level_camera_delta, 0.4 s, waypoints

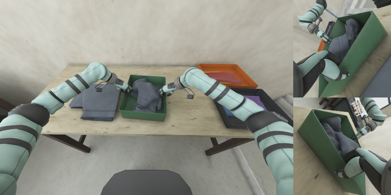R 118 452 396, 3 97 26, -100 0 10, 15, tips 13 26 104, 18 54 105, 3 52 105. L -131 453 422, 3 97 26, -99 0 10, 12, tips 13 -26 105, 18 -49 106, 3 -52 106. Base. Head 0 40. Camera 1321, 0 77 64, 100 0 0

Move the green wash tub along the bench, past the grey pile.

R500500500500500501488t500505500i500494500m500492500 L500500500500499500488t500491500i500505500m500510500 B500500500
